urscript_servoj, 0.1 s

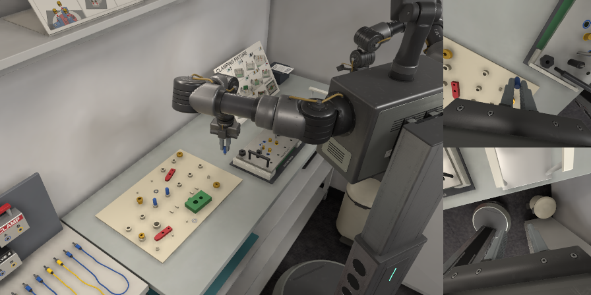R joints 108 37 -116 127 -70 3 -33, 428 -252 200, 0 0 -100, 50 -87 0, 44. L joints 92 47 -110 109 -72 -5 -74, 475 334 114, 0 0 -100, -70 -71 -1, 13. Torso joints 853. Base. Camera -552 832 1043, 70 -33 -63, -43 -90 0
servoj([1.8904, 0.6499, -2.0247, 2.2148, -1.2191, 0.0536, -0.5770]) # right
rq_move(153) # right
servoj([1.6018, 0.8179, -1.9246, 1.8965, -1.2519, -0.0890, -1.2838]) # left
rq_move(225) # left
set_torso([0.853])
set_base([0.000, 0.000, 0.0000])

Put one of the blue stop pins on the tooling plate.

servoj([1.8863, 0.6499, -2.0232, 2.2133, -1.2193, 0.0505, -0.5782]) # right
servoj([1.6148, 0.6804, -1.9314, 1.8983, -1.2431, -0.0722, -1.1287]) # left
rq_move(255) # left
set_torso([0.854])
set_base([0.000, 0.000, 0.0003])
